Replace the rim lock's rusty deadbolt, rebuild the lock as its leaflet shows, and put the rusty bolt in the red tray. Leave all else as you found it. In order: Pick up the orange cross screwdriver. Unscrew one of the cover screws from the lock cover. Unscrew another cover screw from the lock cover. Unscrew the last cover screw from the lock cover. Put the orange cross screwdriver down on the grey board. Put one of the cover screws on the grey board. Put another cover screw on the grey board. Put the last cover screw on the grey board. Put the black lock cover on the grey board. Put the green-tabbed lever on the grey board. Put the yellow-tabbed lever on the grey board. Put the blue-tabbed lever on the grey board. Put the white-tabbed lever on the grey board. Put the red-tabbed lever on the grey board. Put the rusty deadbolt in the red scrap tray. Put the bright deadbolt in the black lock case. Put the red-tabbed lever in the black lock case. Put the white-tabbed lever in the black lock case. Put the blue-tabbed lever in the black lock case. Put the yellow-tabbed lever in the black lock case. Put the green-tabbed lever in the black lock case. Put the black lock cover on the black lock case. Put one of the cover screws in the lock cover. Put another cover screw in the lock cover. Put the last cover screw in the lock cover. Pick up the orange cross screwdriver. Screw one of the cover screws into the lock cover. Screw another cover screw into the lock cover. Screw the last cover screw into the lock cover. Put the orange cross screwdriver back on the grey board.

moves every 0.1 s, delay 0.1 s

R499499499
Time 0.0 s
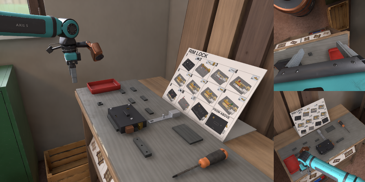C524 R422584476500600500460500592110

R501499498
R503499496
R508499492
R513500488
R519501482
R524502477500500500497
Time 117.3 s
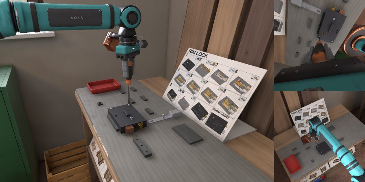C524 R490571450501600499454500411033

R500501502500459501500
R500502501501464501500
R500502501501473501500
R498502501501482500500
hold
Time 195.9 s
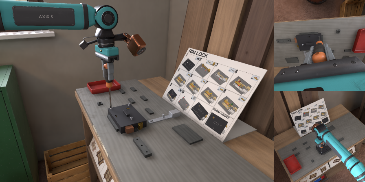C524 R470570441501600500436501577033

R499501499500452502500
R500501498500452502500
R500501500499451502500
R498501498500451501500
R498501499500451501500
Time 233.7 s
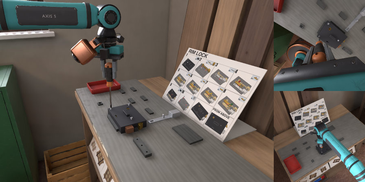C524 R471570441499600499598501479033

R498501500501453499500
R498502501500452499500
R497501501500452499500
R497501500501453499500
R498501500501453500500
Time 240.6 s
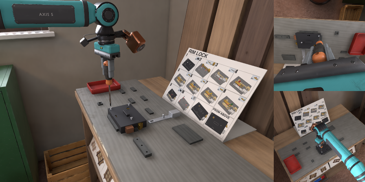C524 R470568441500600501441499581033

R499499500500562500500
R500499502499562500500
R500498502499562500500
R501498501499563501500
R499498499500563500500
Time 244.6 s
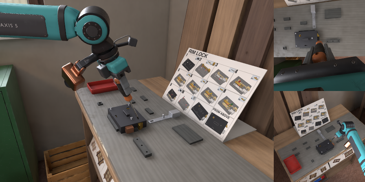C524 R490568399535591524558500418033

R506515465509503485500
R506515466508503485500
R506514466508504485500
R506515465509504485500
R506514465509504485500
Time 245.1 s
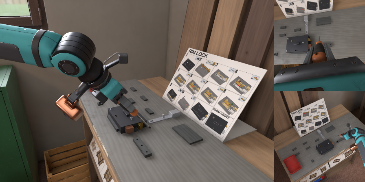C524 R493575384555577534554499416033

R505514467509504485500
R506514468509503485500
R506516470509503485500
R506518475508503485500
R505520479508503485500
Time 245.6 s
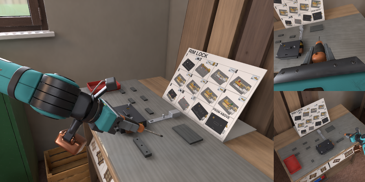C524 R497582370571557541550500413033

R505521481507503485500
R505522480508503485500
R505521480508503485500
R505520479508502485500
R504519480507502485500
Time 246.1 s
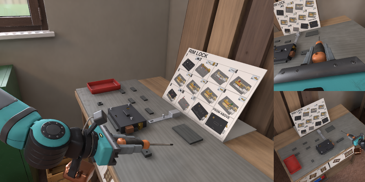C524 R500592362583534544546500411033

R504521481507502485500
R502523485507503486500
R502525487506502487500
R502524493505502490500
R503522498503501493500
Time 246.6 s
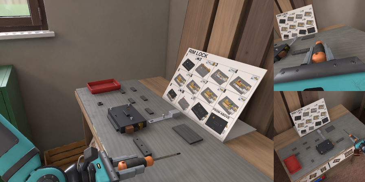C524 R501602354590511543543500410033

R503517501502500496500
R502511501
R501504501
R500500501
hold
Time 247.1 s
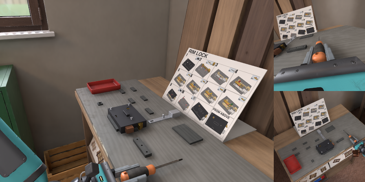C524 R503608354590506543543500410033

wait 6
R499499501
R499500501
R500502500
R500503499
R500503500
R500502500
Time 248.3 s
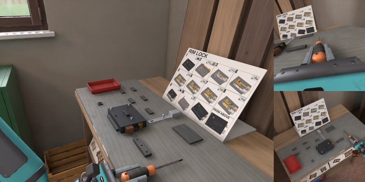C524 R503609354590506543543500410033

hold
R499500501500500499514
R499499501500500499511
hold
R499499500
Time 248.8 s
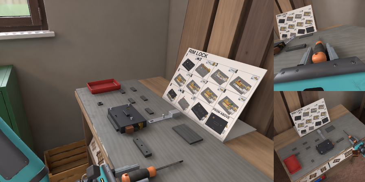C524 R504610354590505543543500410044

R498499500500500500510
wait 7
R499498501
hold
hold
hold
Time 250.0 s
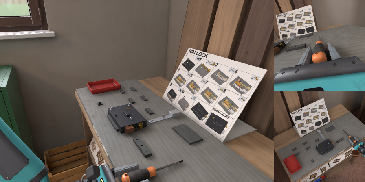C524 R503610354590505543543500410054

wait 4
R498496501500500501500
R497492500499500502500
R495484499498500504500
R494478499497500506500
R493473500496499508500
R492473503494497510503
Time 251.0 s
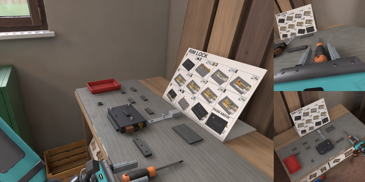C524 R502606354590510543543500410054

R493478509492494511500
R495486516490490511492
R497492520490488512500
R497495520490487512491
R496494519489487512500
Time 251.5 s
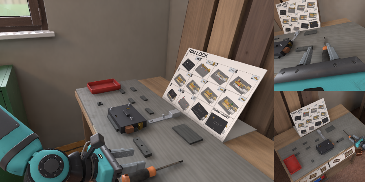C524 R500599358582530550553497415049

R495493520489487511500
R495493520489487511500
R495493521490487512495
R495493520490487512500
R495492519490487512500
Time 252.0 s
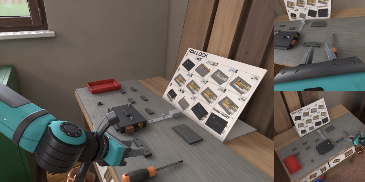C524 R499596367564551557569495428041

R494492519490487511500
R494493520489486511496
R494494521489486511500
R494496521489486509500
R495498523489486507500
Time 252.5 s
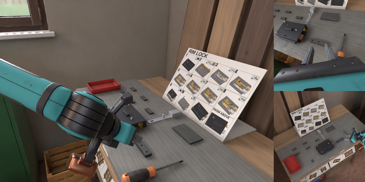C524 R497594375541570558583498444037

R496500525488485504497
R498501526488484503500
R498501525488484502500
R497501525488484502500
R497501525488484502496
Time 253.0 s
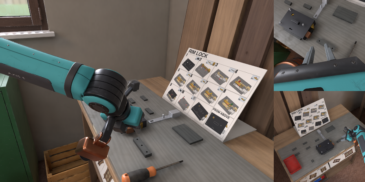C524 R495594386523583551593496465034

R497501525488484502500
R498501524487484502500
R497502525487484502500
R497502526488484502496
R497503526488484502500
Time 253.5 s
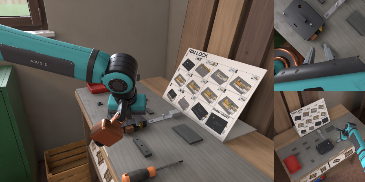C524 R495595397509592538599494490030

R497502525488484502500
R497501524488485502500
R497500524488485501497
R497501524488484500500
R497503524488484500500
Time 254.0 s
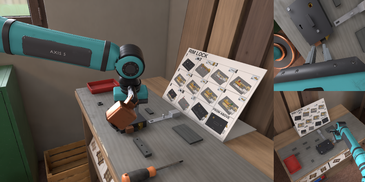C524 R494597407500598521599497514023

R498505524489484499500
R499506522491486498500
R499506519493488497500
R499505514494490497503
R499504510496493498500
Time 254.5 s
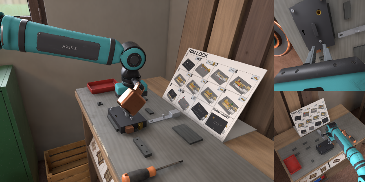C524 R493599417499600504593500537023

R499502506497495499496
R499501503
hold
hold
hold
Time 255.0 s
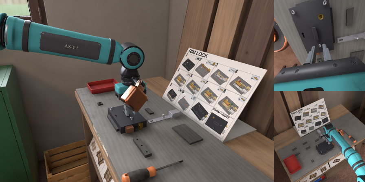C524 R493601420500600500590500544022

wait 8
R499500500
R499502499500500500497
R500506499500500500507
R501509499
R502511500
